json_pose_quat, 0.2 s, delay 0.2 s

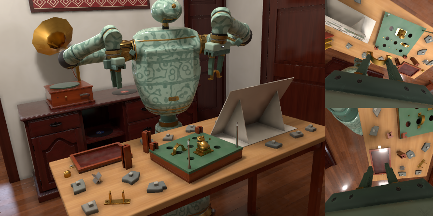R 388 -320 319, 0 0 -100, 92 38 0, 34. L 528 82 360, -15 -6 -99, 46 -89 -1, 45. Base. Camera 1593 -398 555, -93 21 -29, 24 97 -6
{"right": {"position": [0.388, -0.320, 0.319], "rotation": [0.001, 0.556, 0.831, 0.001], "gripper": 0.034}, "left": {"position": [0.528, 0.082, 0.360], "rotation": [0.013, 0.968, 0.236, -0.080], "gripper": 0.045}, "base": [0.000, 0.000, 0.000]}

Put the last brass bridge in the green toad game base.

{"left": {"position": [0.543, 0.025, 0.293], "rotation": [0.015, 0.977, 0.197, -0.080], "gripper": 0.035}}
